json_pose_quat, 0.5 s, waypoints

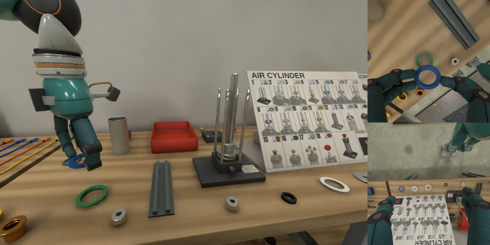R 306 -393 362, 2 0 -100, 0 100 0, 126, tips 0 -75 146, 12 74 147, -12 74 147. L 453 133 96, 1 0 -100, -74 -67 -1, 40, tips 0 28 130, 12 -29 131, -12 -29 131. Base. Head -9 17. Camera 200 -14 241, 94 -14 -30, -15 -99 0
{"right": {"position": [0.306, -0.393, 0.362], "rotation": [0.010, 0.000, 1.000, -0.002], "gripper": 0.126, "thumb": [0.000, -0.075, 0.146], "index": [0.012, 0.074, 0.147], "middle": [-0.012, 0.074, 0.147]}, "left": {"position": [0.453, 0.133, 0.096], "rotation": [0.002, -0.914, 0.406, -0.002], "gripper": 0.040, "thumb": [0.000, 0.028, 0.130], "index": [0.012, -0.029, 0.131], "middle": [-0.012, -0.029, 0.131]}, "base": [0.000, 0.000, 0.000], "head": [-0.151, 0.300]}

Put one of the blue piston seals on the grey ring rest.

{"left": {"position": [0.461, 0.048, 0.092], "rotation": [-0.003, -0.914, 0.405, 0.000], "gripper": 0.026, "thumb": [0.000, 0.024, 0.129], "index": [0.012, -0.026, 0.130], "middle": [-0.012, -0.026, 0.130]}, "head": [-0.153, 0.300]}
